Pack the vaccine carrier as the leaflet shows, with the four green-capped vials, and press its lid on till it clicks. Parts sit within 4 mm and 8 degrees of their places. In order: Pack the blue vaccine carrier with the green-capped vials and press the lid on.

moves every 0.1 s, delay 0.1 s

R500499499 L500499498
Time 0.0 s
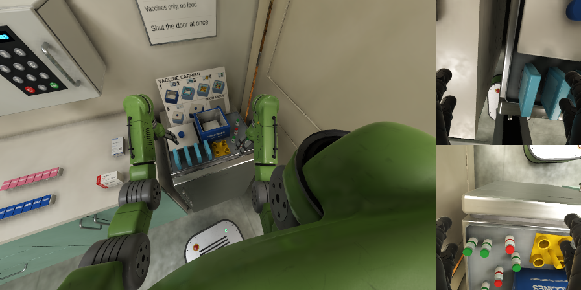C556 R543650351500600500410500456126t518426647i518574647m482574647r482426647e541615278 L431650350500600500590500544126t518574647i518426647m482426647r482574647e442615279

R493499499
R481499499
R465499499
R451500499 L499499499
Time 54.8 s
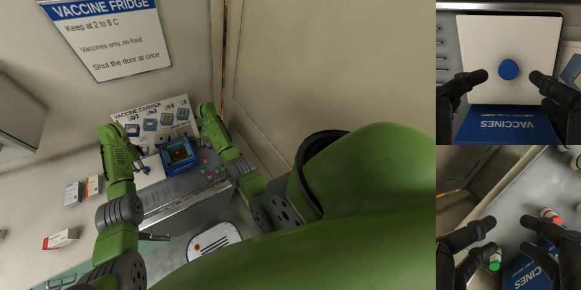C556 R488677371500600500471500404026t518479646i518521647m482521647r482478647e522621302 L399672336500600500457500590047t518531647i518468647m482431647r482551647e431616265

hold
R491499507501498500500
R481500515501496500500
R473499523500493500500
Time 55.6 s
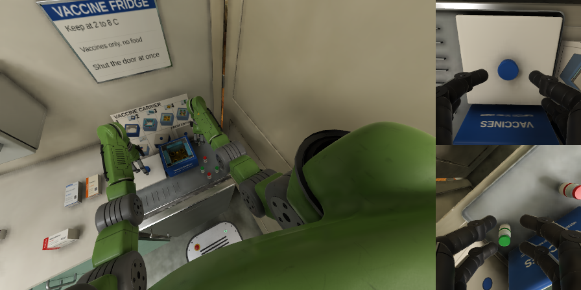C556 R475677382501600499481500402026t518479646i518521647m482521647r482478647e513613314 L399672336500600500457500590047t518531647i518468647m482431647r482551647e432616265

hold
hold
hold
R500507500
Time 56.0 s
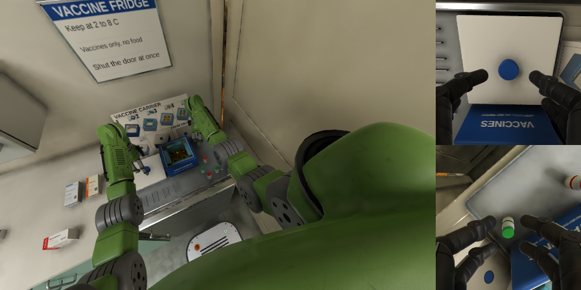C556 R473677384500600500483500401026t518479646i518521647m482521647r482478647e511612316 L399672336500600500457500590047t518531647i518468647m482431647r482551647e431616265

R500515500
R500519500
R500518499
R501514498
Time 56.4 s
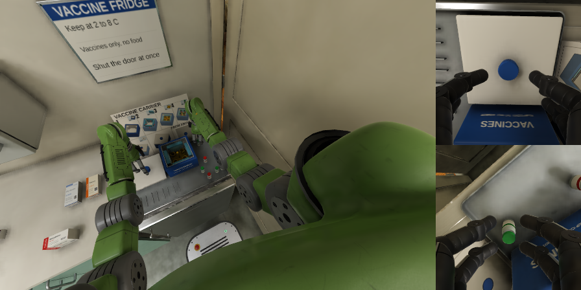C556 R473682384500600500483500401026t518479646i518521647m482521647r482478647e511613316 L399672336500600500457500590047t518531647i518468647m482431647r482551647e431616265

R501510498
hold
R501501499
hold
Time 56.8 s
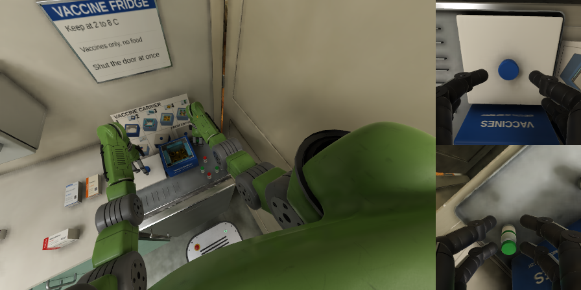C556 R473687384500600500483500401026t518479646i518521647m482521647r482478647e511614317 L399672336500600500457500590047t518531647i518468647m482431647r482551647e431616265

hold
Rt500503501i500496500m500492500r500509500
Rm500490501r500511501
Rt500502500i500497500m500489500r500511500
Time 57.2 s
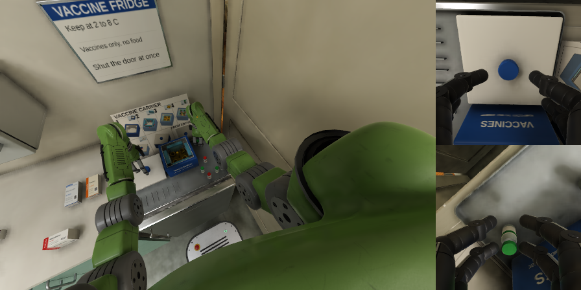C556 R473687384500600500483500401023t518481647i518520647m482518647r482482647e511614317 L399672336500600500457500590047t518531647i518468647m482431647r482551647e431616265

Rm500489499r500511499
Rm500487498r500515496
Rm500486497
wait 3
R501491498
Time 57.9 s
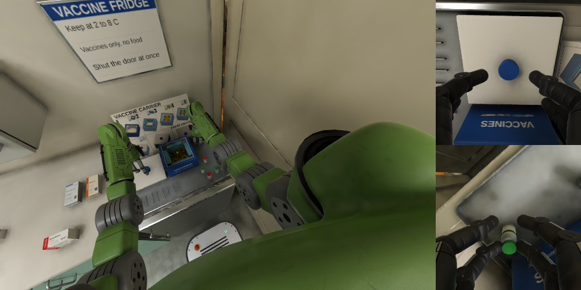C556 R473687384500600500483500401020t518482646i518518647m482516650r482485649e511614317 L399672336500600500457500590047t518531647i518468647m482431647r482551647e431616266

R501479498
R500462500
R500451499
R499449497
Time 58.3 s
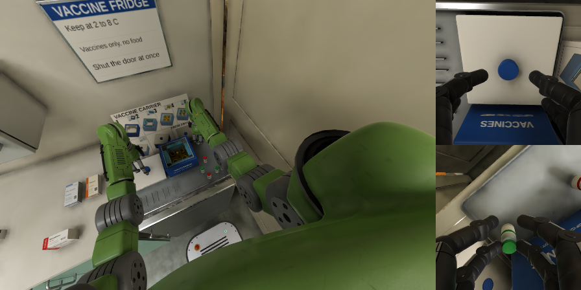C556 R473679384500600501483500401020t518482646i518518647m482516650r482485649e512613315 L399672336500600500457500590047t518531647i518468647m482431647r482551647e431616265

R496454495
R486466489499502499500
R475480482499504499500
R463491474500505500500
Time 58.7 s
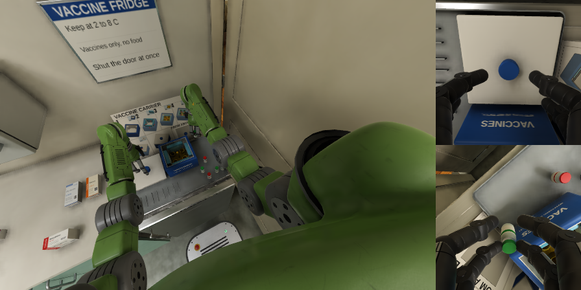C556 R470661382500600501482501402020t518482646i518518647m482516650r482485649e510607315 L399672336500600500457500590047t518531647i518468647m482431647r482551647e431616266

R455497468500506500500
R453499465500506500500
R455499467500506500500
R461499471500505500500
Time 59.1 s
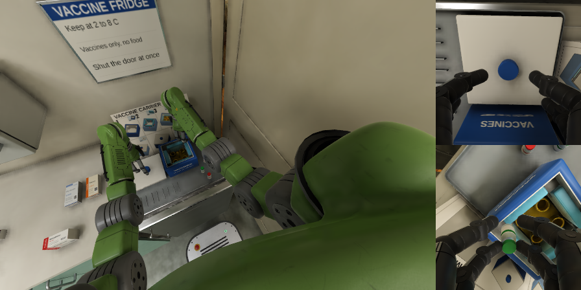C556 R453659370500600501474501403020t518482646i518518647m482516650r482485649e502607310 L399672336500600500457500590047t518531647i518468647m482431647r482551647e431616265

R469499477499504501500
R478499484499503501500
R487499489
R495499494
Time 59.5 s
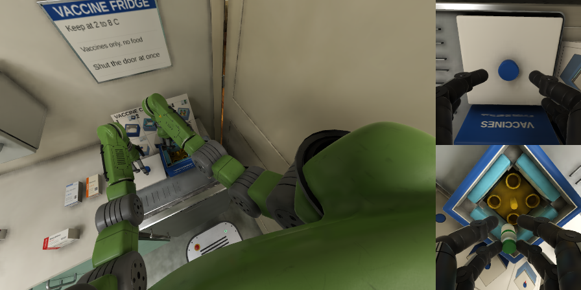C556 R439659360501600500468500405020t518482646i518518647m482516650r482485649e495606307 L400672336500600500457500590047t518531647i518468647m482431647r482551647e432616266

hold
R501499499
hold
R501501499
R501508499
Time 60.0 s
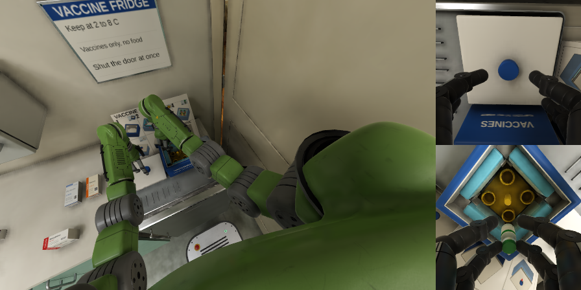C556 R437659359500600500467500405020t518482646i518518647m482516650r482485649e494606307 L399672336500600500457500590047t518531647i518468647m482431647r482551647e432616266

R501517499
R501526499
R501531498
R501528498
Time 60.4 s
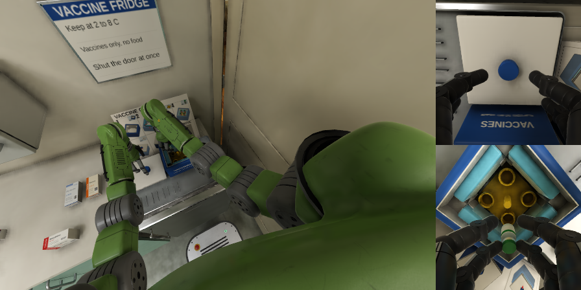C556 R437666359500600500467500405020t518482646i518518647m482516650r482485649e494608306 L399672336500600500457500590047t518531647i518468647m482431647r482551647e432616266

R501521499
R501515499
R502512499
R502507499
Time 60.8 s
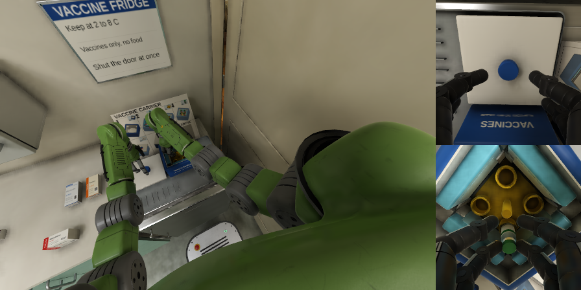C556 R437677358500600500467500405020t518482646i518518647m482516650r482485649e494612306 L399672336500600500457500590047t518531647i518468647m482431647r482551647e432616265

hold
hold
hold
hold
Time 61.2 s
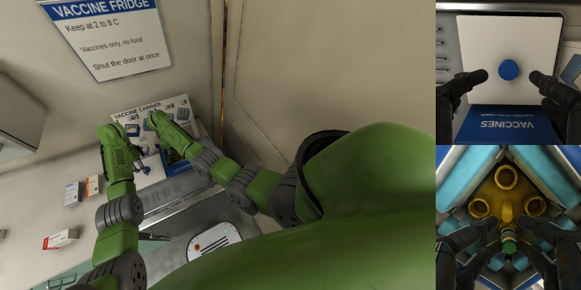C556 R437678359500600500467500405020t518482646i518518647m482516650r482485649e494612306 L399672336500600500457500590047t518531647i518468647m482431647r482551647e432616266

hold
R502499499
hold
hold
hold
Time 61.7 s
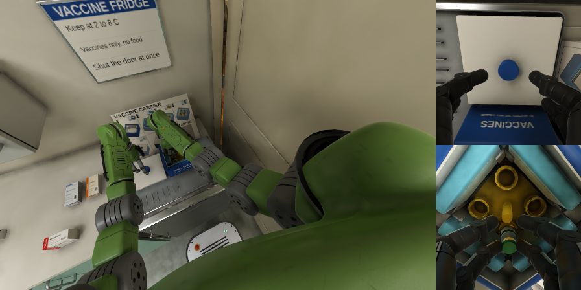C556 R437678359500600500467500405020t518482646i518518647m482516650r482485649e494612306 L399672336500600500457500590047t518531647i518468647m482431647r482551647e432616266

R501498499m500493498r500507498
Rm500499500r500501500
Rt500499500i500501500m500501500r500499500
R502497499t500498500i500502500m500502500r500498500
R502488499t500497500i500503500m500502499r500498499
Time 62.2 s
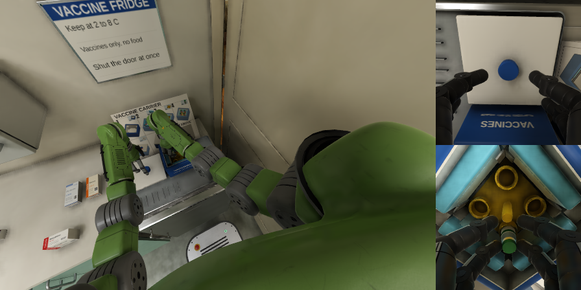C556 R437678359500600500467500405021t518481646i518518647m482517651r482484650e494612306 L399672336500600500457500590047t518531647i518468647m482431647r482551647e432616266

R502479499500501500500t500496500i500504500m500503499r500498499
R508474495500502500500t500496500i500504500m500505498r500494498
R518476490500504500500t500499500i500502500m500506498r500494498
R532485482500508500500t500501500i500499500m500503498r500496498
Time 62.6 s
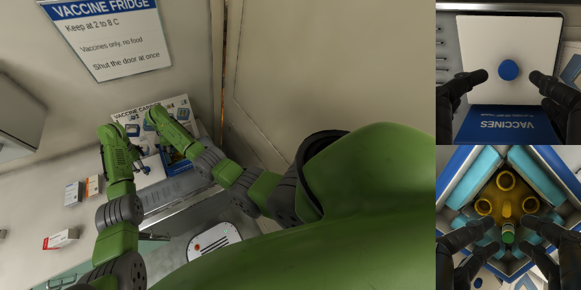C556 R440669357500600500466500406029t518477647i518522647m482521649r482480648e496612305 L400672336500600500457500590047t518531647i518468647m482431647r482551647e432616265

R545494476500511500500t500502500m500500498r500499499
R555500471499513499500
R557501470499515499500
R556506470499515499500r500501500
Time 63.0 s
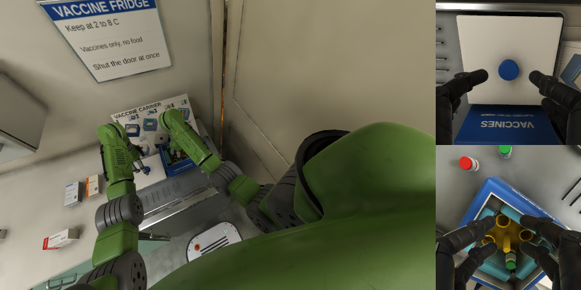C556 R461667346499600501448500414026t518479646i518521647m482522647r482478647e514623291 L399672336500600500457500590047t518531647i518468647m482431647r482551647e431616266

R553512472499513499500
R543519476499511498500
R532523482499509498500
R522520488499506499500
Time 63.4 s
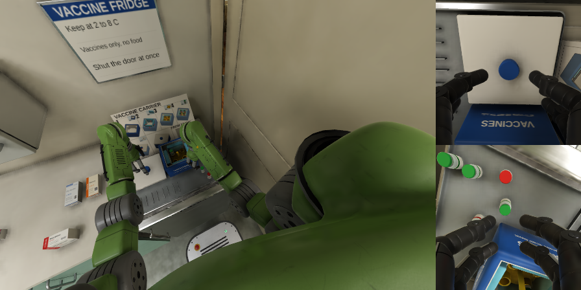C556 R477672337499600501436500423026t518479646i518521647m482522647r482479647e525628281 L399672336500600500457500590047t518531647i518468647m482431647r482551647e431616266

R514515492
R507508496
R503502498500501499500
hold
